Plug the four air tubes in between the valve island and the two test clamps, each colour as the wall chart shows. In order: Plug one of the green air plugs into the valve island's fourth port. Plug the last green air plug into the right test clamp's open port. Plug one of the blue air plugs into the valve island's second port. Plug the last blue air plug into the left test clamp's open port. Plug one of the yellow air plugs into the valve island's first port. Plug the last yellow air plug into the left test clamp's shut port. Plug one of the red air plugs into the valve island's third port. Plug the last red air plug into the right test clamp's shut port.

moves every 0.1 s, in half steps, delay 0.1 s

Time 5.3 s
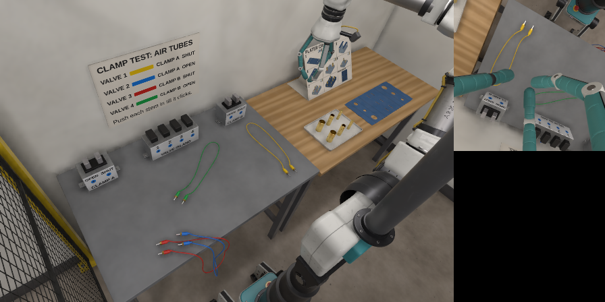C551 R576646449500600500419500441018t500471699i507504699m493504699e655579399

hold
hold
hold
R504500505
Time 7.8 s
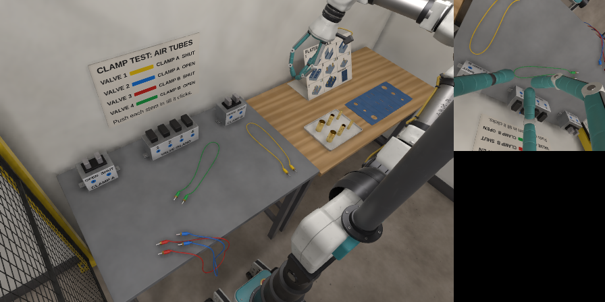C551 R571649455474596494431477431018t500471699i507505699m493504699e662587407

R499518521499484545500e576568516
R494520520502484549500e577576517
R491520521505484551500e576586518
R487520520507484552500e575596520
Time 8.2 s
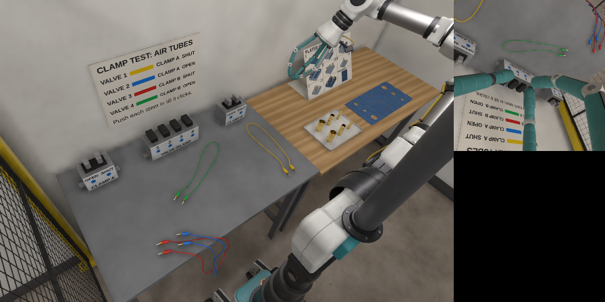C551 R569652459450586491447460425018t500471699i507505699m493504699e674597410

R481520521507486555500e570606521
R477518521510488559500e567616522
R471520519511490560500e561626523
R465518518513492561500e553632525
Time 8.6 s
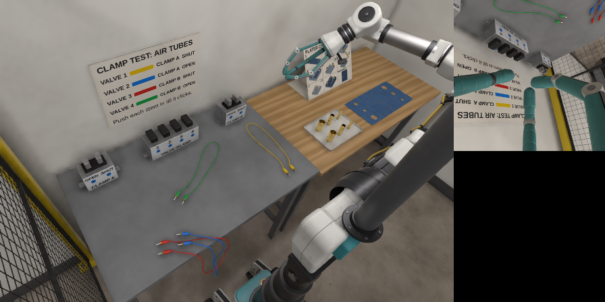C551 R565655463425565489469450419018t500471699i507505699m493504699e685613413

R459518516514496559500e543640526
R450518515514498559500e532648528
R443518511513502556500e519654529
R436520506513504556500e504660531
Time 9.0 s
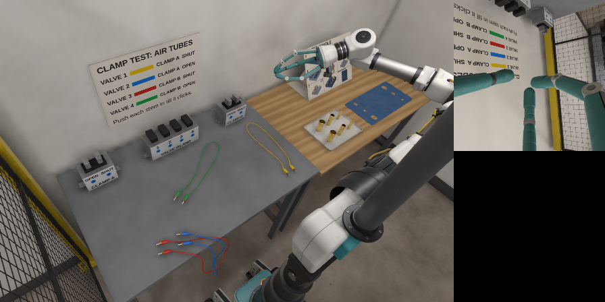C551 R556656467407536490489449415018t500471699i507504699m493504699e693635417

R428518501513506554500
R416518493511508550500
R403520487509510544500e455650535
R394524479508510539500e442644534
